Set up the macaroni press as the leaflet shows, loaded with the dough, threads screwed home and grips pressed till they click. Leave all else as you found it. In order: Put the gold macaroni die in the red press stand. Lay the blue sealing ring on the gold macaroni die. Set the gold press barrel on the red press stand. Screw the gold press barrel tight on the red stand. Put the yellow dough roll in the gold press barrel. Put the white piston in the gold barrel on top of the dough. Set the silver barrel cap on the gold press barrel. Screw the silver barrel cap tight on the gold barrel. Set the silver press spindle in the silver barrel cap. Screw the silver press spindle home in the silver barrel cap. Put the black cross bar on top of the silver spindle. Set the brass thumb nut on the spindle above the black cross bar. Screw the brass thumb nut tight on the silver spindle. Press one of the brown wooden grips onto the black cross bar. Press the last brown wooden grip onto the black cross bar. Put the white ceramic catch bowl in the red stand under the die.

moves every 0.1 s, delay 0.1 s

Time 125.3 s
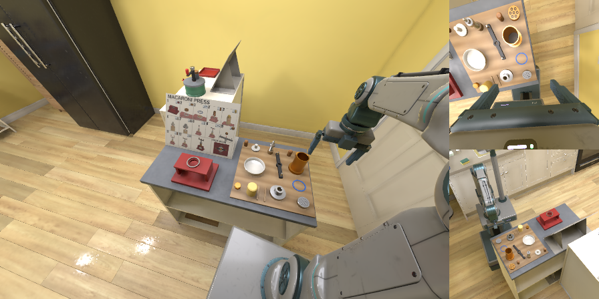C548 R591601333501600500592499461110e553520256

hold
R502506507500501500500
R506516519500503500460
R511528534500507500460
R514537545500510500474
R516542549500512500500
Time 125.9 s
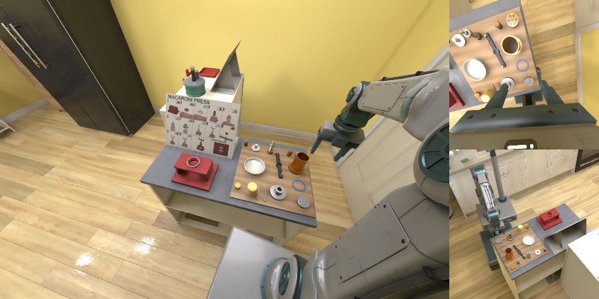C548 R594610342501600500589499455066e557521265

R517544551500513500500
R517544550501513500500
R516544550501513500500
R515544549501513499500
R516545548501512499500
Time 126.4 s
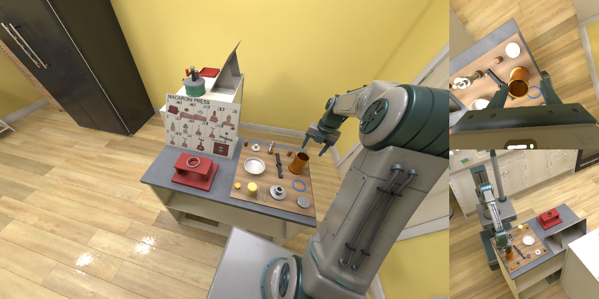C548 R602632368500600499576499436066e568534294

R513543540501510500500
R511538529501507500500
R506530517501504499500
R502523508
R500516503
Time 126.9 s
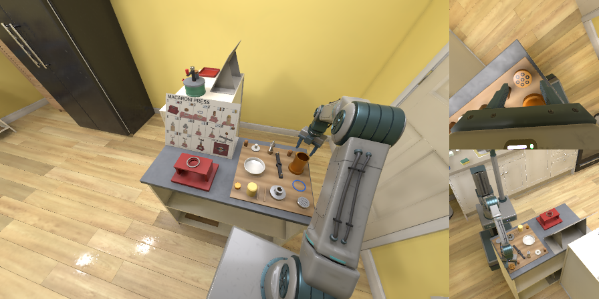C548 R607652384501600499567499426066e574551313

R500509500
R499505500
hold
hold
hold
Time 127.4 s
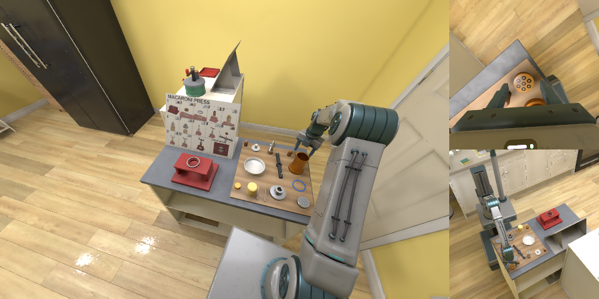C548 R606656384501600500567499426066e575553315

hold
R499506499
R498511499
R498512500500500501500
R499508501
R500504500
R500502500
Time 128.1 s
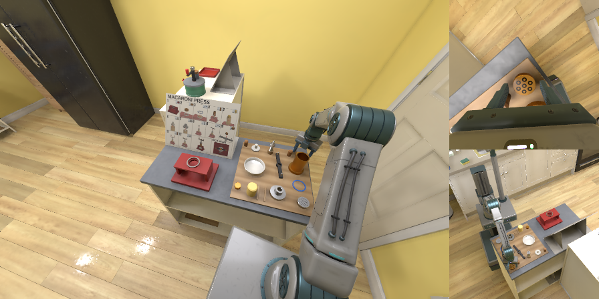C548 R606660384500600500567500426066e575555317

hold
R500501500500500500472
hold
hold
hold
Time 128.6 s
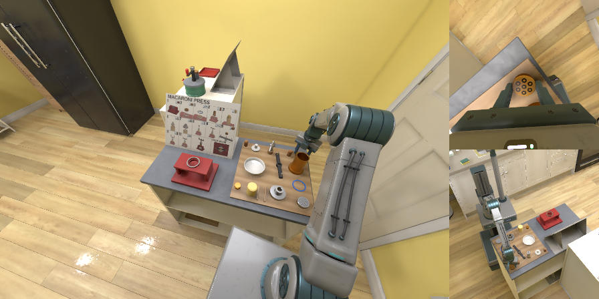C548 R606661384500600500567500426049e575555317

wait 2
R499483499
R497465499
R489451499
R479449497
R466450495
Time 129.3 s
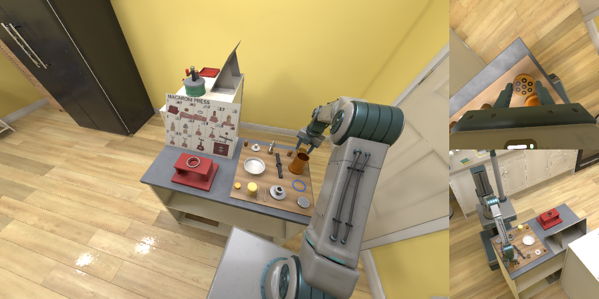C548 R604649384500600500567500426049e573550313

R455454492
R445462489
R440470488
R438477488
R438482488
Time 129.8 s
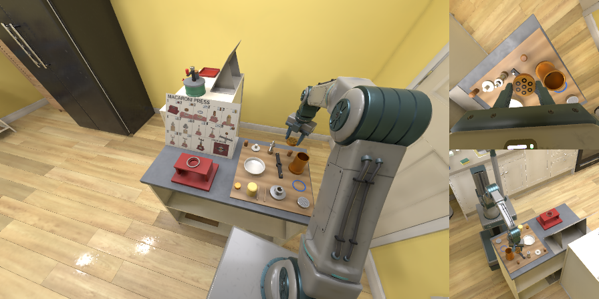C548 R580627379500600500567500426049e559536300

R436486488
R435489488
R434492488
R434494488
R433497489
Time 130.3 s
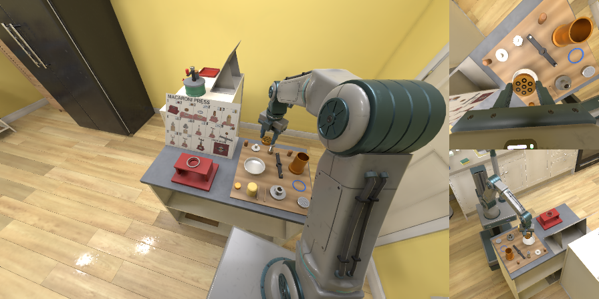C548 R546621373501600500567500426049e547530291

R434499488
R434502488
R434503488500500500500
R435505489
R436507489
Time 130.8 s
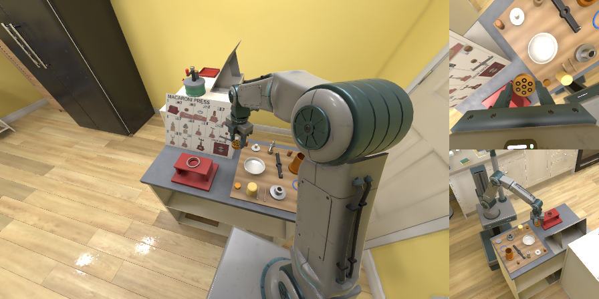C548 R511621367501600500567499426049e536530290

R436508488
R436508488
R438511489
R443513491
R456514493
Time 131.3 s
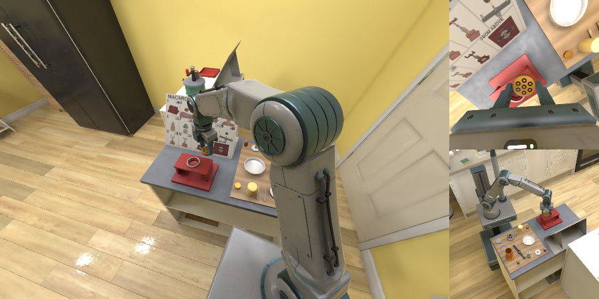C548 R477626360501600500567499426049e523535294

R470513495
R486514497
R495514499
R500512500
R501507500
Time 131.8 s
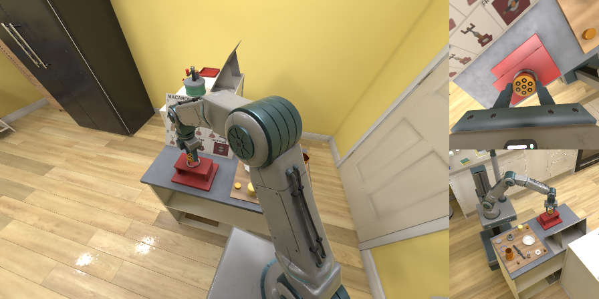C548 R463634358501600500567499426049e515540297

R501503500
R501501500
hold
hold
hold
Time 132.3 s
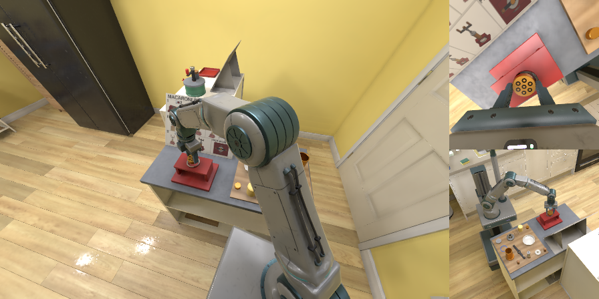C548 R463636358501600500567499426049e514541298

R500499499
R500500497
R500500495
R501501496
R500501498
R500503499
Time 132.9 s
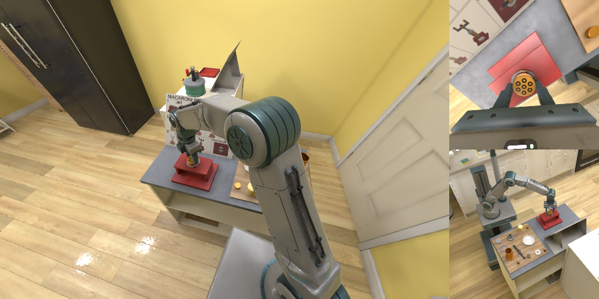C548 R463637357501600500567500426049e515540297

R500505499
R501505500
R501504500
R500503500
hold
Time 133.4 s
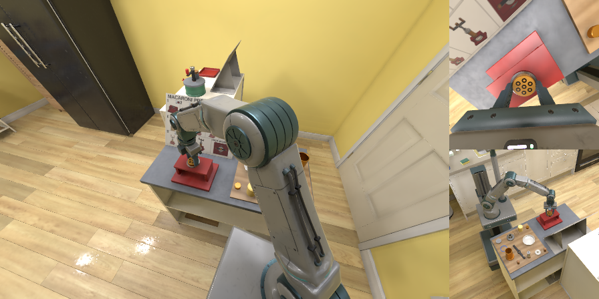C548 R463639356501600500567499426049e514541297

hold
hold
R501500500500500500514
hold
hold
hold
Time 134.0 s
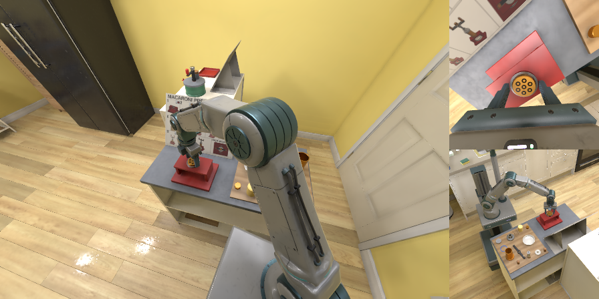C548 R463640357501600500567499426063e514541298

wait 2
R504486499
R512474498500499500500
R529471495500495500500
R546479493500491500500
R558487491500486500500
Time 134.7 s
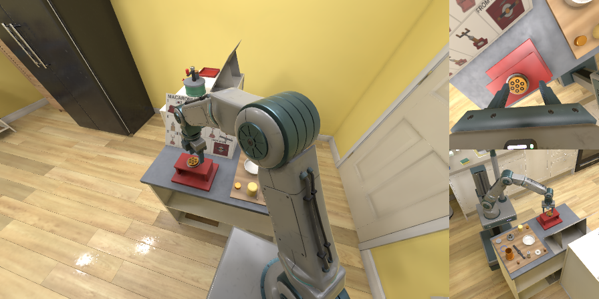C548 R472631355501600500571499429063e519537294

R564493490500482500515
R567498490499479500500
R568501490499479499500
R567505491500478499500
R566508491500478500500
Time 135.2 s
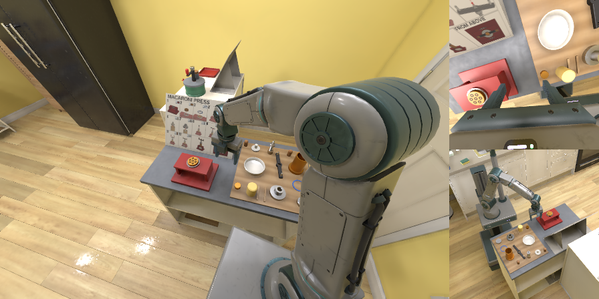C548 R506628351501600500590500457078e536527283

R566510491499478500500
R566510491500478499500
R566510490500478499500
R566511489500479499500
R566513489500479500500
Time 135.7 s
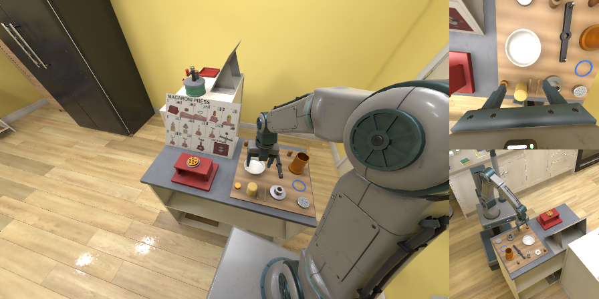C548 R541634347500600500600500496078e547524276

R565514490500478500500
R564516491500478499500
R562518492500479499500
R560520492500481499500
R556523492500485500500
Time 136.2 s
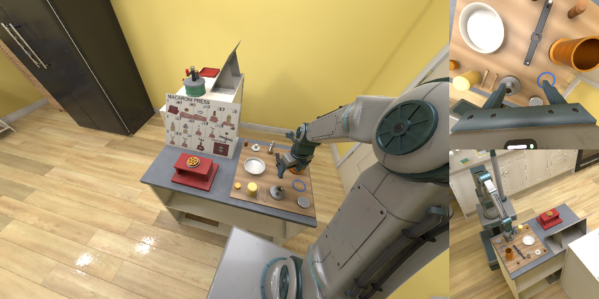C548 R574642343500600501594500534078e557524277

R543525493500490500500
R528526495500495499500
R514523497500498499500
R505519499
R500514500
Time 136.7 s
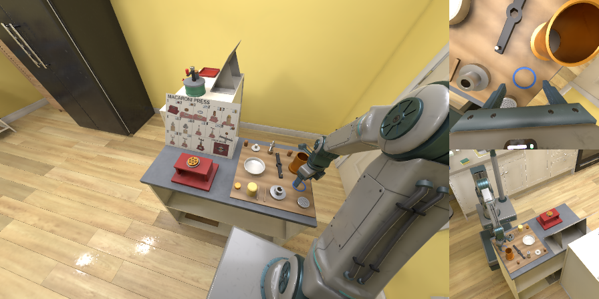C548 R591655340500600500589500546078e567529285

R499509501
R499504500
hold
hold
R500500500
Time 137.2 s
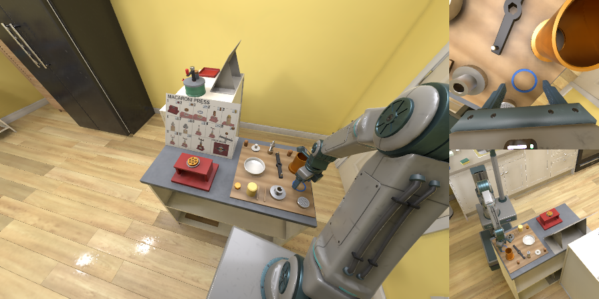C548 R591658340500600500589500545078e569531288

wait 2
R500506501
R500511501
R500512501
R500509500
R500506500
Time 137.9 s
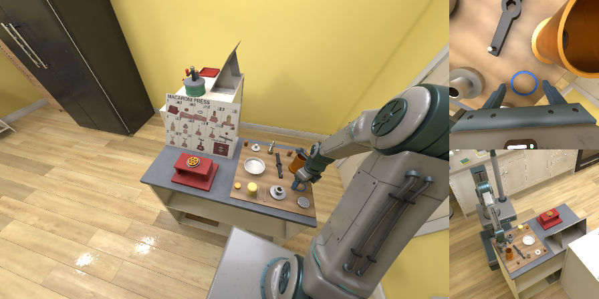C548 R591662340500600500589500545078e570532291

R500503500
R500501500
R500500500500500500472
hold
hold
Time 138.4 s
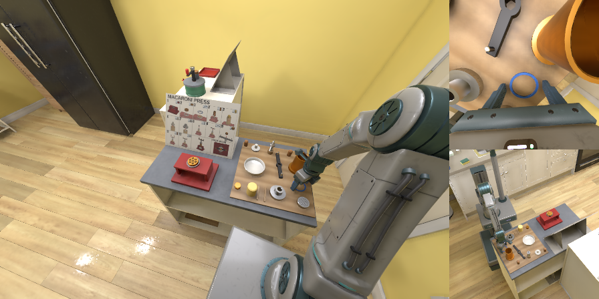C548 R591663341500600501589499545063e570533292

R500500500
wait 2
R495488501
R488476502
R471469504
R454470507
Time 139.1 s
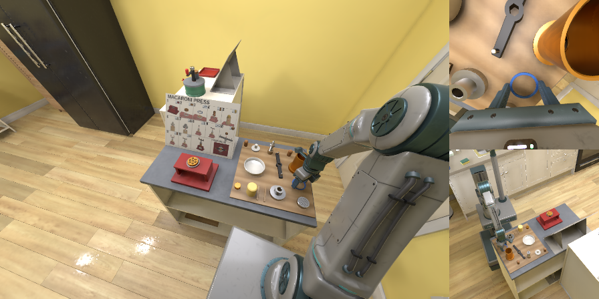C548 R588659341500600501589499545060e568531289

R443472509
R439475508
R437477508
R435479509
R435481509
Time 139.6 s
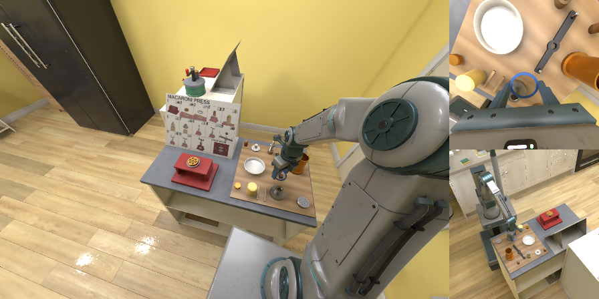C548 R560644345501600501589499545060e554525280

R436482510
R436483510
R435484510
R434486510
R434487510
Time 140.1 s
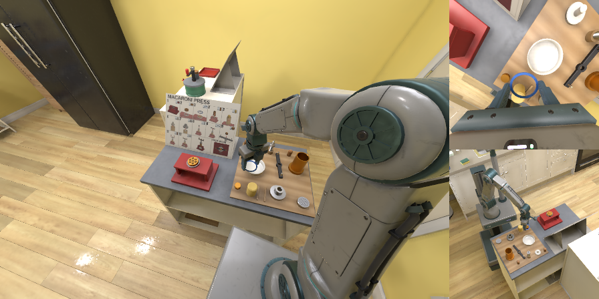C548 R526635350501600500589499545060e545525280

R434489510
R434490510
R435491509
R435492509
R437496509
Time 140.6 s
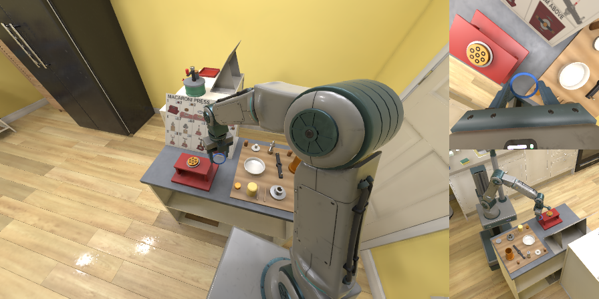C548 R491629355501600500589499545060e534530289

R442501509
R456508507
R470513505
R486516503
R495517501
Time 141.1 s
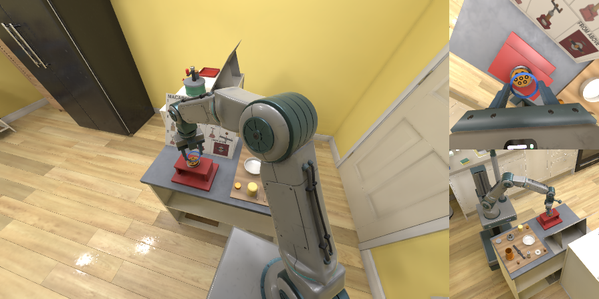C548 R465631358501600500589499545060e520539299

R500513499
R501508499
R501504500
R501502500
hold
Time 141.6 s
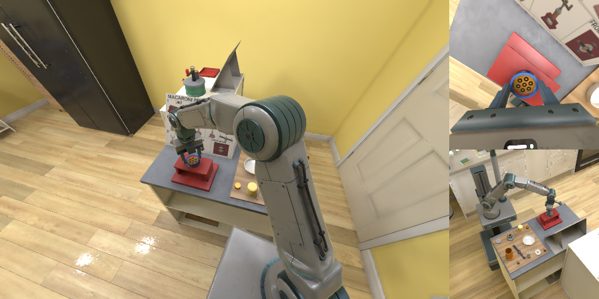C548 R463637358500600500589499545060e519541301

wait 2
R500500500
R501501499
R501502499
R501504499
R500505499
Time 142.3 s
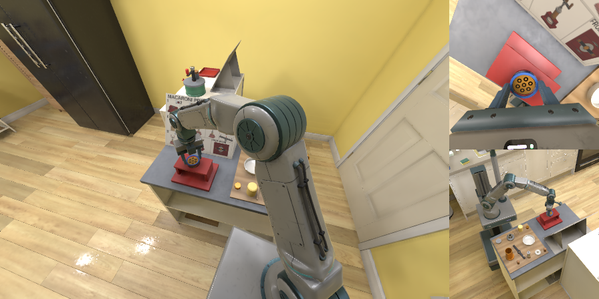C548 R464637358500600501589499545060e519541301

R500506499
R500505500
R500504500
R500503500
hold
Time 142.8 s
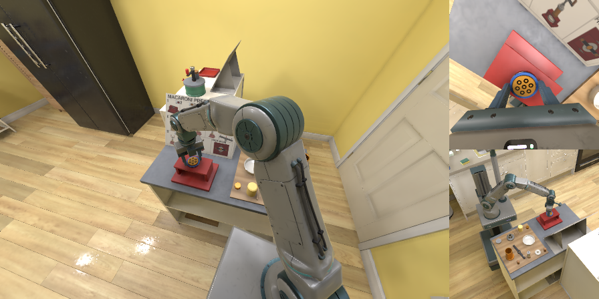C548 R463640358500600500589499545060e518542302

hold
R501500500500500500515
hold
hold
R500500500
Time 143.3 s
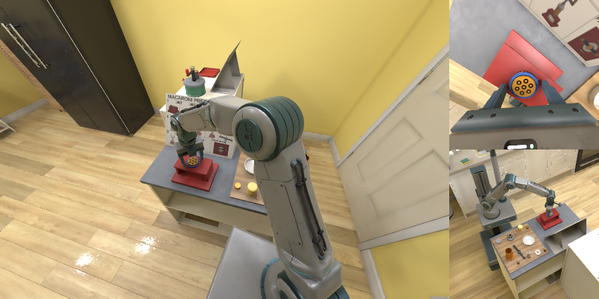C548 R464640358500600501589499545075e518542302

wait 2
R502485500500499500500
R507470500500498500500
R518462500500496500500
R530465500500493500500
R543470502500488500500
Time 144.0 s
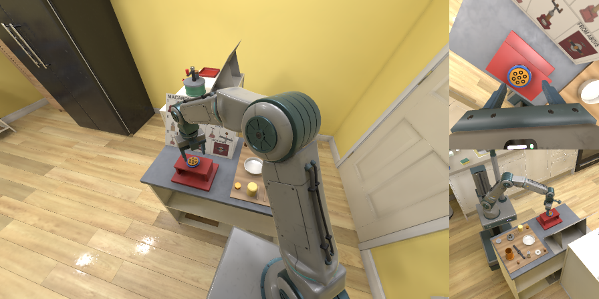C548 R469629358500600501587499549075e522538298

R554475503500484500500
R561482503500481500500
R563488503499480500500
R564492502499480499500
R565494503500480499500
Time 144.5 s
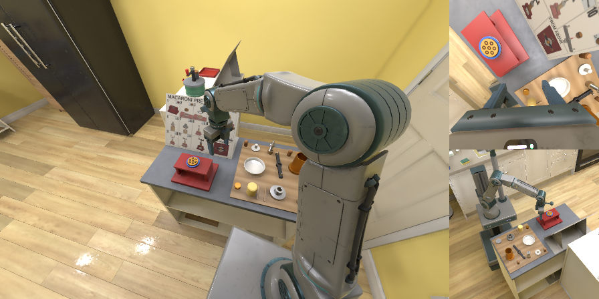C548 R498618360500600500567500574075e538529289

R565497504500480500500
R566500505500480500500
R566502505500480499500
R565503503500479499500
R564505503500479500500
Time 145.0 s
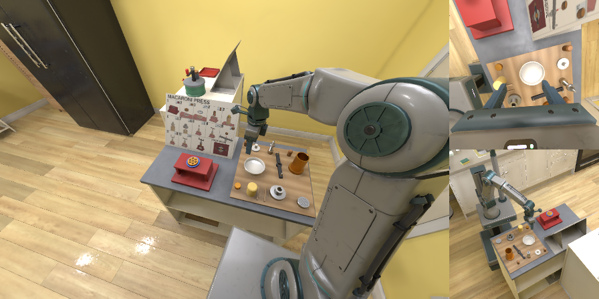C548 R532618363500600501536499593075e549526282

R564507503500480500500
R565509503500480499500
R565510503500480499500
R564511503500480500500
R562510504500482500500
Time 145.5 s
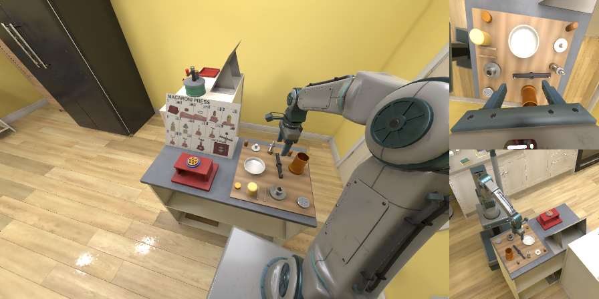C548 R565622365500600500500500600075e560527283

R558511503500485500500
R552512503500489499500
R539514502500493499500
R524515501
R510515500
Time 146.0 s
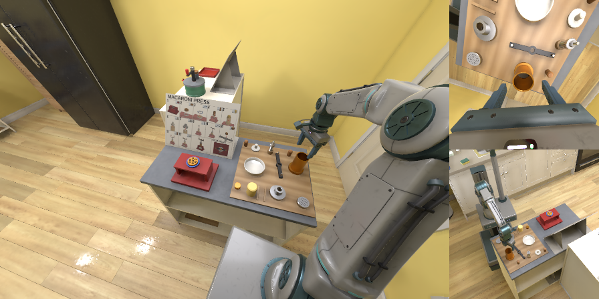C548 R591629366499600500479500598075e572531288

R503514500501500500500
R500510499
R500507499
R501504499
hold
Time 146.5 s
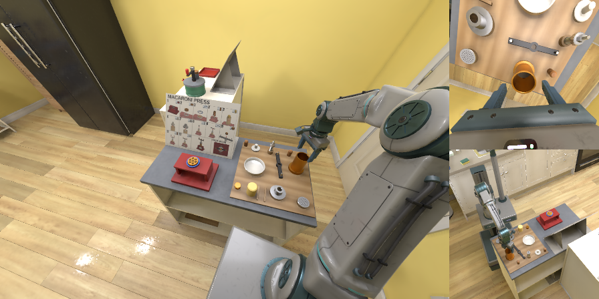C548 R593634366499600501479499598075e574533290

R500500500
hold
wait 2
R500506500
R500512500
R501518500
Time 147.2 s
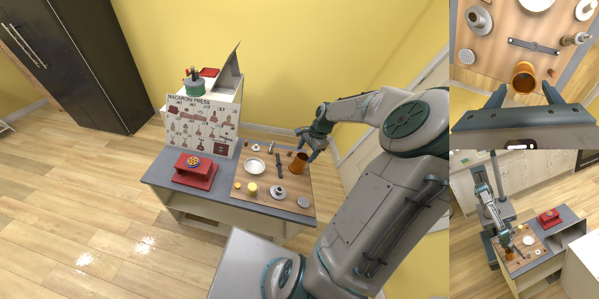C548 R593636366499600501479499598075e575533290

R501520501
R500518500
R500514500
R500509500
R500506500
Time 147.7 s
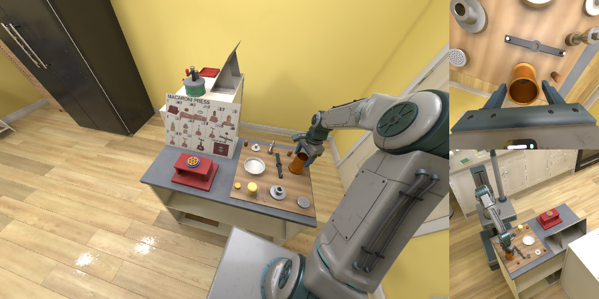C548 R593645366499600501479499598075e577536294

hold
hold
R500500499500500500473
hold
hold
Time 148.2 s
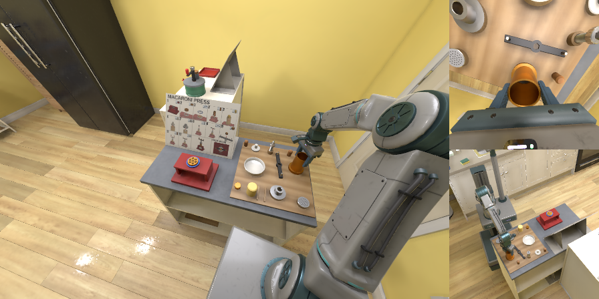C548 R593646366499600501479499598058e577537294

hold
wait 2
R495488500
R486477499500499500500
R468468499500495500500
R452467497500491500500
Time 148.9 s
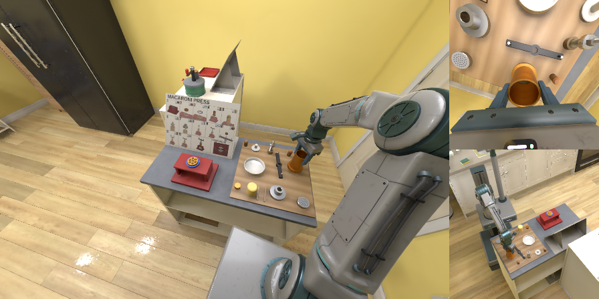C548 R589640366499600500478499598059e575535292

R441470497500485500500
R437475496500481500500
R435479497500479500500
R434481498500478500500
R433481497500477500500
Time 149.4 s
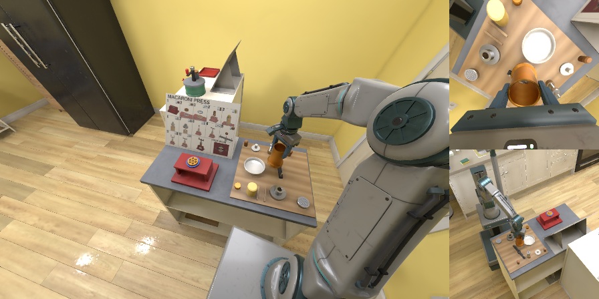C548 R557628364500600500449500586059e563528285

R434482497500477500500
R434483497500477501500
R434485497500477501500e482501505
R433485497500478500500
R432485498500478500500
